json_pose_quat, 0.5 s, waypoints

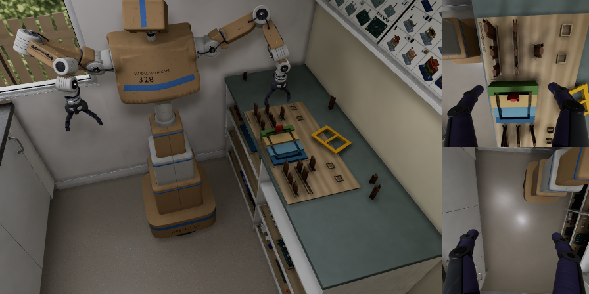R 255 -381 339, 0 0 -100, 0 100 0, 126, tips 0 -74 146, 0 74 147. L 175 620 204, 0 -1 -100, 0 100 -1, 116, tips 0 67 146, 0 -65 147. Base. Camera 1522 -66 1390, -67 18 -72, 26 96 -1
{"right": {"position": [0.255, -0.381, 0.339], "rotation": [0.001, 0.000, -1.000, 0.000], "gripper": 0.126, "thumb": [0.000, -0.074, 0.146], "index": [0.000, 0.074, 0.147]}, "left": {"position": [0.175, 0.620, 0.204], "rotation": [0.002, 0.000, -1.000, 0.003], "gripper": 0.116, "thumb": [0.000, 0.067, 0.146], "index": [0.000, -0.065, 0.147]}, "base": [0.000, 0.000, 0.000]}

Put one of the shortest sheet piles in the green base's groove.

{"right": {"rotation": [0.000, 0.000, -1.000, -0.001]}, "left": {"position": [0.174, 0.623, 0.134], "gripper": 0.083, "thumb": [0.000, 0.053, 0.146], "index": [0.000, -0.044, 0.147]}}
